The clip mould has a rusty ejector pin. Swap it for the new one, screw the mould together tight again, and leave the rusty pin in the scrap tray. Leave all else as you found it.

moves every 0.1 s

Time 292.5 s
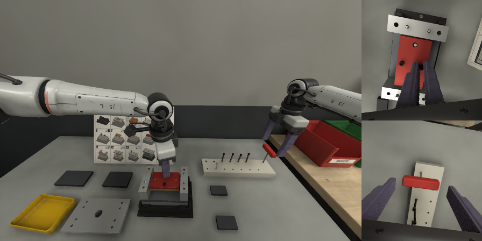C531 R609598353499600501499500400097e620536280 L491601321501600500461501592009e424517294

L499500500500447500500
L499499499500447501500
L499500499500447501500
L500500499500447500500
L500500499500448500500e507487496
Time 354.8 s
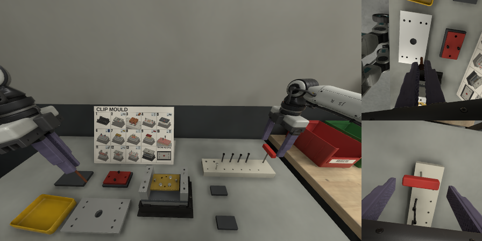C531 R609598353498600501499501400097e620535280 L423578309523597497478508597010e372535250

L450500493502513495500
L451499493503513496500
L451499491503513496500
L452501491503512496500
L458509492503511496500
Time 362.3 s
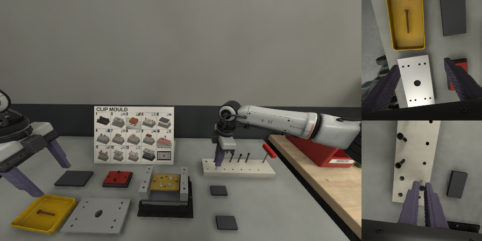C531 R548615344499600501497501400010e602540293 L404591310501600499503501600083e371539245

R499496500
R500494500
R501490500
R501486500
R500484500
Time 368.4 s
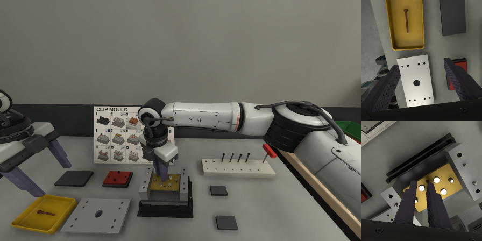C531 R489602321499600500574501433018e561534302 L406592311501600499503501600083e371539247

R510464502500502500540 L524521521
R521465504499505500540 L530525526
R535478509499509500540 L531526528
R547494512500512500540 L530526528
R553501512500513500540 L530526528
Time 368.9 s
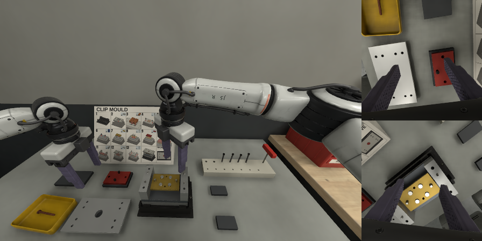C531 R501589324499600500567501426067e574527300 L419604323501600499503501600083e379541264

R554502511500513500527 L529526527
R554502512499513500500 L525525524
R553502512499513499500 L520523520
R552503511499513499500 L512520512
R551502510500513499500 L504516505
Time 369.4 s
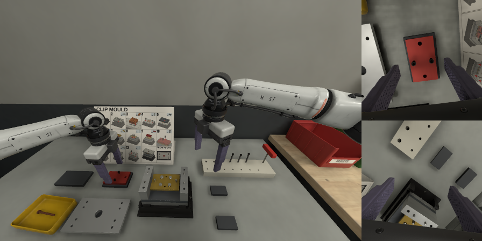C531 R533590330498600500544501410102e598529294 L433619336501600498503501600083e389546277

R551501509500513499500e533500482 L501509502
R552500510500513500500e531500481
R552500511500514500500e528501481
R552502512500514499500
R552501512500513499500
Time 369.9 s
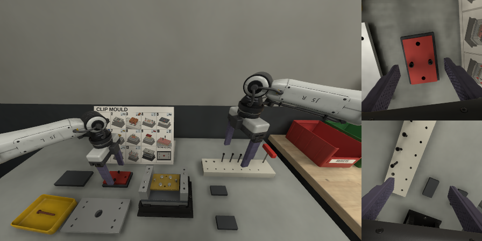C531 R562590336498600501519501402102e614530284 L433621337501600499503501600083e389547277

R552501512500512500500
R547501510500512500500
R540501508500510499500
R529501506500507499500
R520501505500505499500
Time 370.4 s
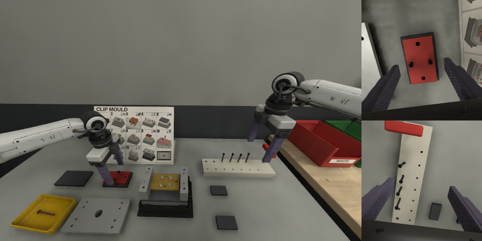C531 R585591341498600501500501400102e622532277 L433621337501600499503501600083e389547277

R510500503500503499500
hold
hold
hold
R500500500
L500501500
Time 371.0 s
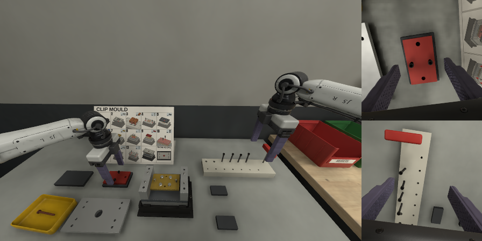C531 R588591342499600501497501400102e622533277 L433621337501600499503501600083e389547277

L499508499500499500500
L498516499
L498517499
L500514500
L500508500
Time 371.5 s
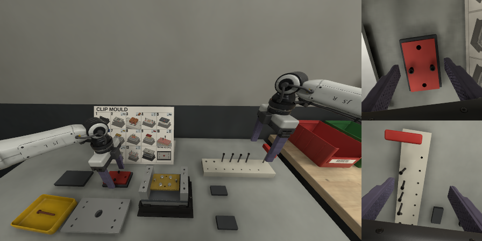C531 R588591342499600501497501400102e622533277 L433628336501600499502501600083e389550277

L500502500
hold
L500500500500500500460
L500500500500500500460
L500500500500500500460
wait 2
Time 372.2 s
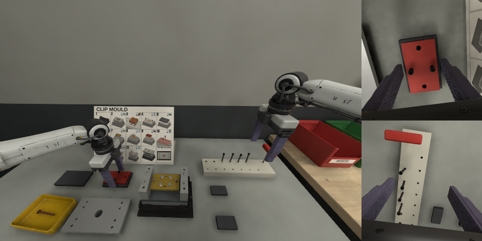C531 R588591342499600501497501400102e622533277 L433628336501600499502501600071e389550277

L500500500500500500460
L500500500500500500490
L500499500500500500490
L500498501500500500490
L500496501
L500495500
L500494500
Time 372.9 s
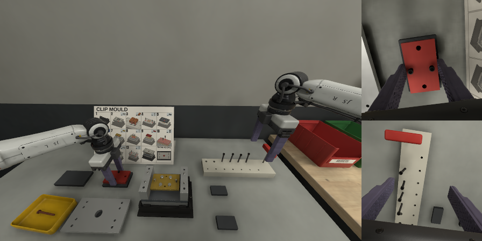C531 R588591342499600501497501400102e622533277 L433628336501600499502501600058e389549277

L501493500
L501490500
L500487500
L500482500e499489500
L500480499
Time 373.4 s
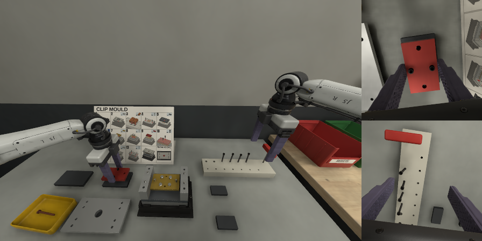C531 R588591342499600501497501400102e623532277 L433621336501600499502501600058e389546277

L500480499
L500484499
L500491500
hold
hold
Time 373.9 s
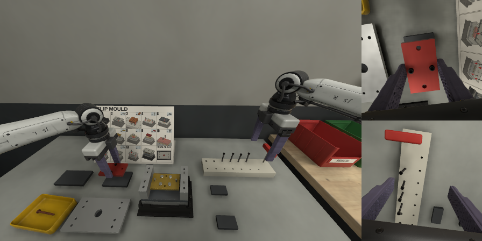C531 R588590342499600501497501400102e622532277 L433614336501600499502501600058e388543277

hold
L508489497
L517477494
L525466492
L529462490
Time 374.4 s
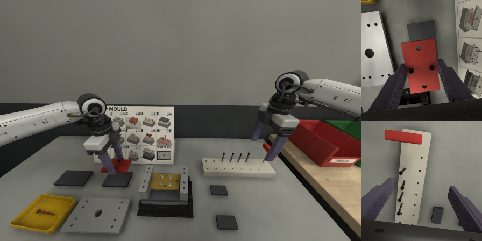C531 R588590342499600501497501400102e622532277 L441603333501600499502501600058e390540278

L534462489
L539467487
L544477486
L548487486
L550492485
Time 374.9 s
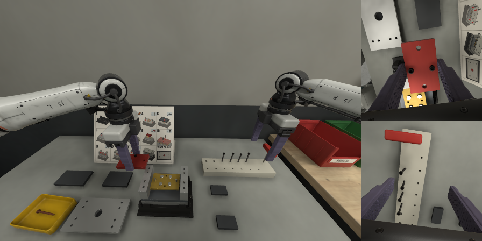C531 R588590342499600501497501400102e622532277 L465590326500600499502501600058e401533287

L550495484e530492518
L550496483e530492516
L548498483e532494515
L538506487e528499512
L527515492
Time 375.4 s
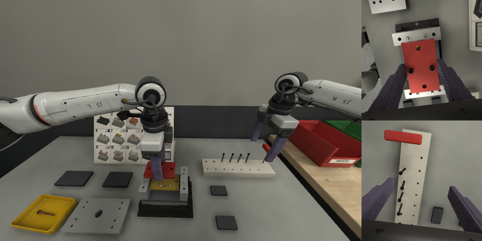C531 R588591342499600501497501400102e622533277 L489592318500600499502501600058e418531296

L513518496
L504516499
L500509500
hold
L500500500
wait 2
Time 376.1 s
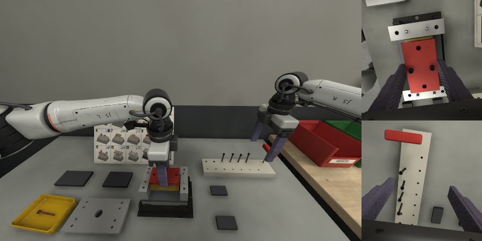C531 R588591342499600501497501400102e622533277 L491597317501600499502501600058e420534297

L500502500
L500505500
L500506500
L500505500
L500505500
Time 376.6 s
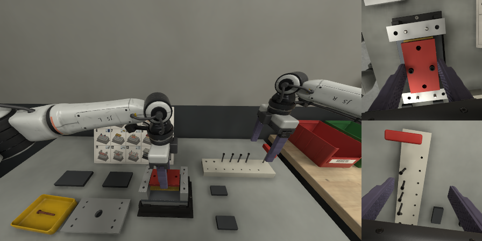C531 R588591342499600501497501400102e622533277 L491600317501600499502501600058e420535297

L499506500
L499506500
L500506499
L500505499
L500504500
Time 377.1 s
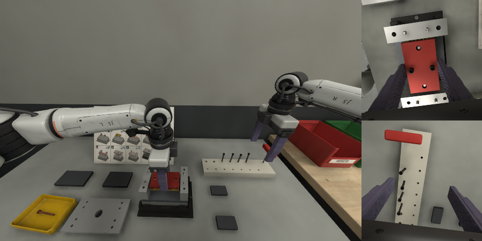C531 R588591342499600501497501400102e622533277 L491603317501600499502501600058e420537297

L500503500
hold
hold
L500501500500500500526
hold
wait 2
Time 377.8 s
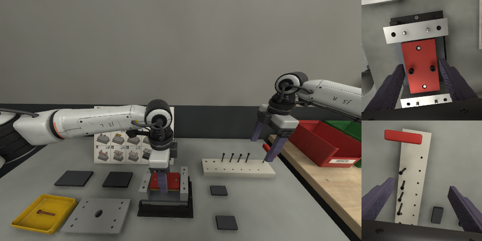C531 R588591342499600501497501400102e622533277 L491604317501600499502501600065e420537297

hold
hold
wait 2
L500486500
L500473500500498500460
L500474501500485500460
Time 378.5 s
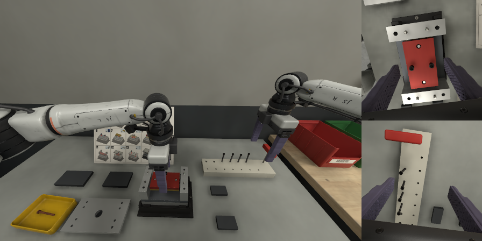C531 R588591342499600501497501400102e622533277 L491598317501600499501501600084e420535297

L500483502500470500460
L500491502500461500460
L500495502500456500470
L500498502500453500500e501492499
L500498503500453500500
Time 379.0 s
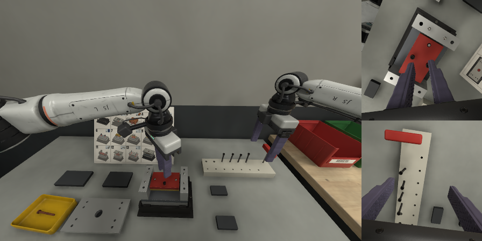C531 R588591342499600501497501400102e622533277 L491593317501600500433501574022e420530296

L500498503500453500500
L500498503500453500500
L500498502500453500500
L500498502500453500500
L500498503500453500500
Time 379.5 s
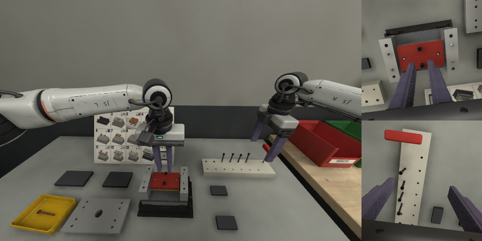C531 R588591342499600501497501400102e622533277 L492592319501600501400501494022e421527296

L499498503500453500500
L500498503500453500500e501491498
L500498503500453500500
L500499502500453500500
L500501501500455500500
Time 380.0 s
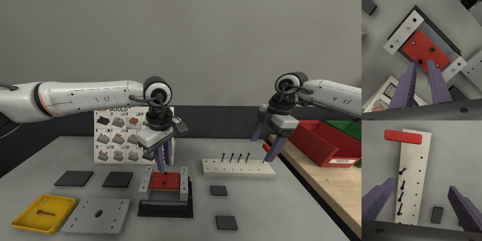C531 R588591342499600501497501400102e622533277 L493591321500600501443501418022e421523295

L500506502500462500500
L501511502500471500500
L501515501500483500500
L500517500
L499511499
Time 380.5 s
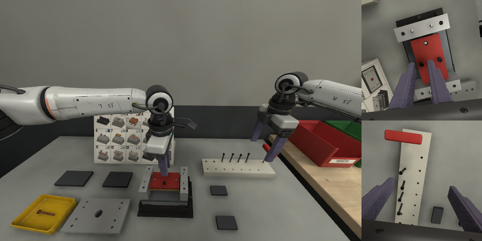C531 R588591342499600501497501400102e622533277 L493597322499600501485501401022e422525296

hold
L500500500
hold
L500501500
L500506501500496500500
L501510501500493500500
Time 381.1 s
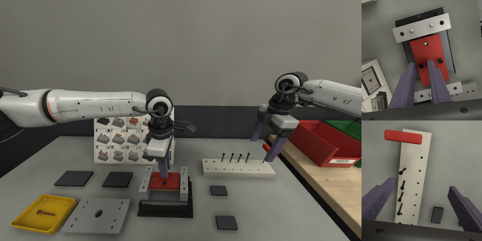C531 R588591342499600501497501400102e622533277 L493599322499600501487501401022e422526296

L501507501500495500500
L500502500500498500500
L500500500
L500500500500500500477
hold
hold
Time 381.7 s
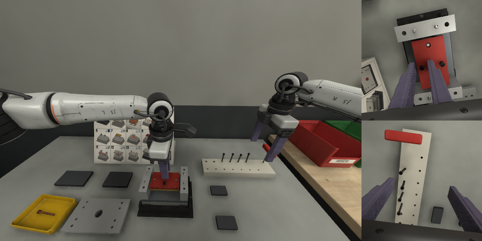C531 R588591342499600501497501400102e622533277 L493601322499600501492501400022e422526296

hold
hold
hold
L500500500500504500500
L500500500500523500500
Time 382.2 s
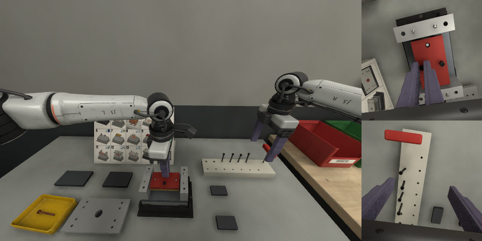C531 R588591342499600501497501400102e622533277 L493601322499600501485501401008e422526296

L500500500500542500500
L500499501500551500500
L500499501500553500500e501503501
L500499501500553500500
L500499500500553500500
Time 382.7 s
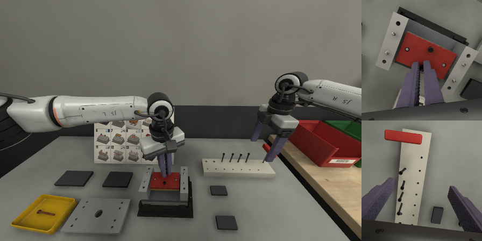C531 R588591342499600501497501400102e622533277 L493601321500600501410500457008e422529297

L500499500500553500500
L500499500500553500500
L500500500500553499500
L500500500500553499500
L500500500500553500500
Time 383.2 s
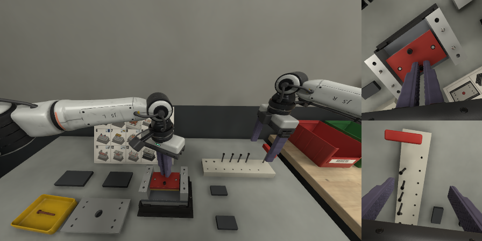C531 R588591342499600501497501400102e622533277 L492601321501600500416501554008e421532297

L500500500500554500500e500500500
L500500500500554500500
L500500500500553500500
L500500500500553500500
L500500500500553500500
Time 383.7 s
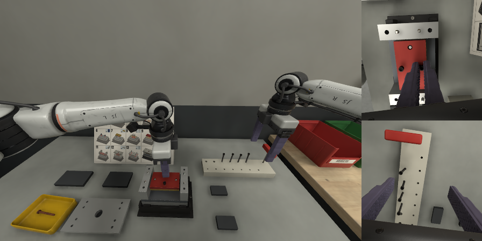C531 R588591342499600501497501400102e622533277 L491601322501600499503501600008e421534297

L500500500500553500500
L500500501500553500500
L500500500500553500500
L500500500500553500500
L500500500500553500500
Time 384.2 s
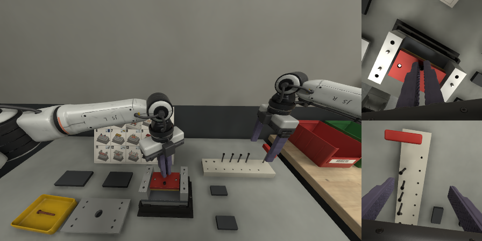C531 R588591342499600501497501400102e622533277 L491601323500600499586501550008e421536297

L500500500500553500500
L500500500500554500500e500500500
L500500500500554500500
L500500500500553500500
L500501501500553500500
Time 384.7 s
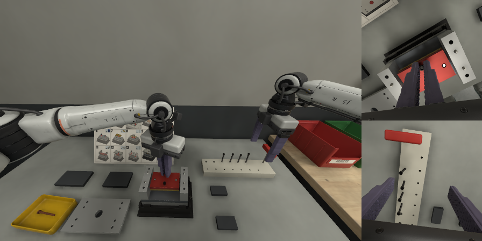C531 R588591342499600501497501400102e622533277 L492602323499600500588501452008e421538298

L500500500500553500500
L500500500500549500514
L500500500500531500509
hold
hold
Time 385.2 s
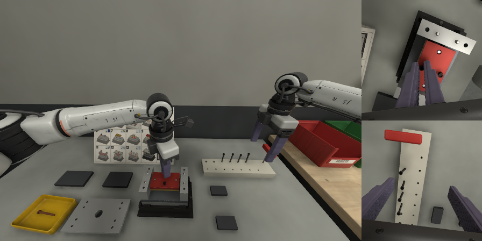C531 R588591342499600501497501400102e622533277 L493602323499600500547501412009e421539298

hold
hold
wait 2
L500500500500477500500
L500500500500455500500
L500500500500447500500e501495500
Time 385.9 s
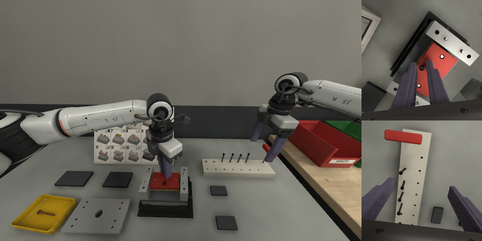C531 R588591342499600501497501400102e622533277 L493602323499600500574501433017e421539298

L500500500500446500500
L500501500500446500500
L500501500500447500500
L500500501500447500500
L500499501500446500500
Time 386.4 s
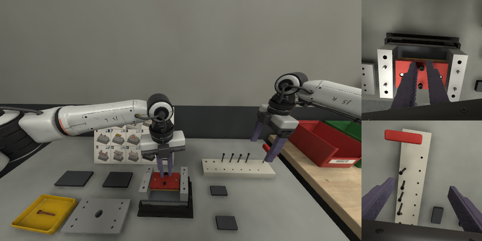C531 R588591342499600501497501400102e622533277 L492602323499600499596501529017e421537298

L500499500500446500500
L500500500500446500500e499494499
L500500500500447500500
L500500499500447500500
L500500500500446500500
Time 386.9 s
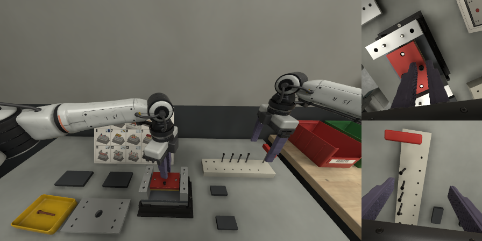C531 R588591342499600501497501400102e622533277 L491602322500600499525501597017e421535297

L500500500500446500500
L500500500501446500500
L500500500501447500500
L500500500500447500500e500494499
L500500500500446500500
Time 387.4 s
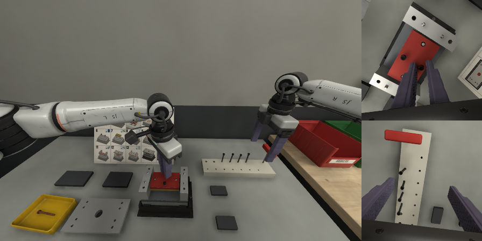C531 R588591342499600501497501400102e622533277 L491602322501600500438500578017e421533297

L500500500500446500500
L500500500500447500500
L499500500500447500500
L499500500500446500500
L500500500500446500500
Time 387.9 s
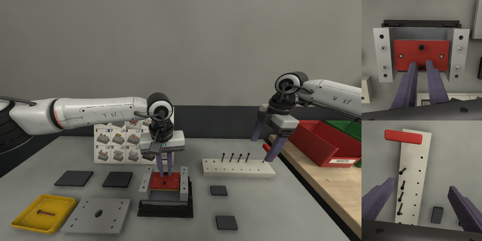C531 R588591342499600501497501400102e622533277 L492601321500600501403501477017e421531297

L500500500500446500500e501492499
L500500500500446500500
L500500500500447500500
L500500500500447500500
L500500500500450500500
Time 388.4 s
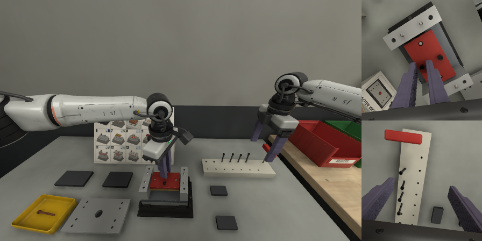C531 R588591342499600501497501400102e622533277 L493602322500600501470501405017e422527296

L500500500500469500500
hold
L500500500500499500500
L500500500500500500482
hold
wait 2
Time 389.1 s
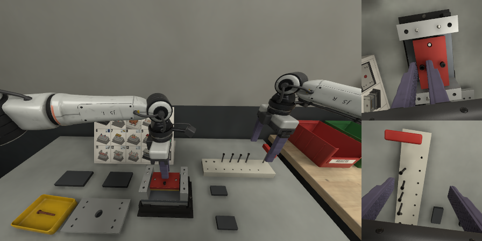C531 R588591342499600501497501400102e622533277 L493602322499600501497501400017e422527296

hold
hold
L500500500500504500500
L500499500500523500500
L500499500500542500500
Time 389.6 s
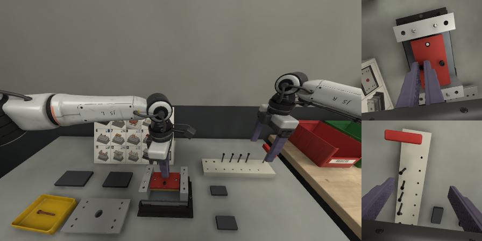C531 R588591342499600501497501400102e622533277 L493602322500600501482501402009e421527296

L500500500500551500500
L500500499500553500500
L500500499500553500500
L500500499500553500500
L500500499500553500500e502502501
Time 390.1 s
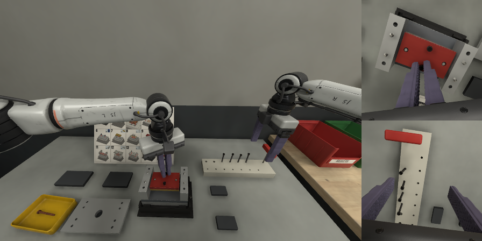C531 R588591342499600501497501400102e622533277 L493602321500600501412501453009e421531297

L500500500500553500500
L500500500500553500500
L500500500500553500500
L500500500500553500500
L499500500500553500500
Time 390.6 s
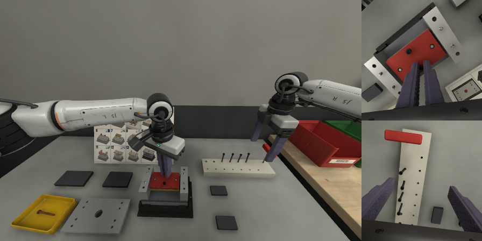C531 R588591342499600501497501400102e622533277 L492602321501600500419501559009e421533297

L499500500500553500500
L499500500500553500500
L499501500500553500500
L499501500500553500500e500501500
L499501501500553501500
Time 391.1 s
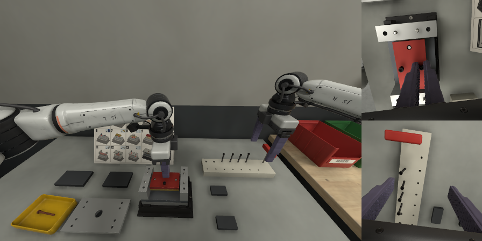C531 R588591342499600501497501400102e622533277 L491602322501600499497501600009e421535297

L499501501500553501500
L498501501500553500500
L498500501500553500500
L499500501501553500500
L499500501501553500500
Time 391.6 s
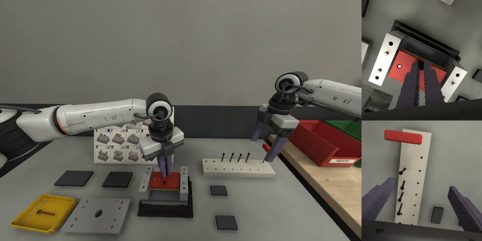C531 R588591342499600501497501400102e622533277 L491602323500600499589500546009e421537297

L499500501500553501500
L499500501500553501500e500499500
L500501501501553500500
L500501501501553500500
L500501500500553500500
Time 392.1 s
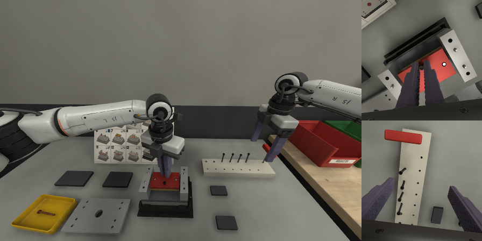C531 R588591342499600501497501400102e622533277 L492602323499600500586500449009e421538298

L500501500500550500514
L500501500500531500508
hold
hold
L501500500501500500500
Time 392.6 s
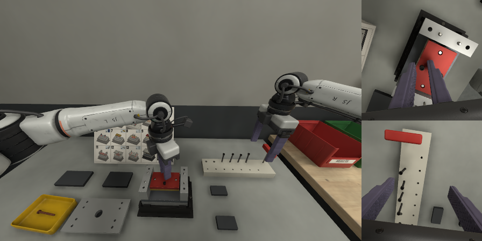C531 R588591342499600501497501400102e622533277 L493602323499600500553500415017e421539298

hold
L500499500500500500500
hold
L500500500
hold
hold
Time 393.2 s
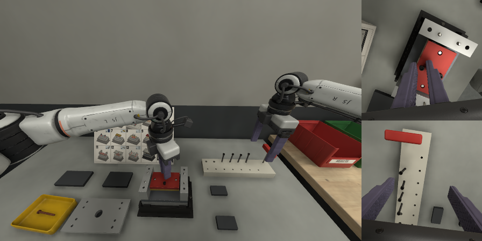C531 R588591342499600501497501400102e622533277 L493602323499600500553501415017e421539298

L500500500500477500500
L500500500500455500500
L500500500500448500500
L500500500500447500500e501495500
L500499501500446500500
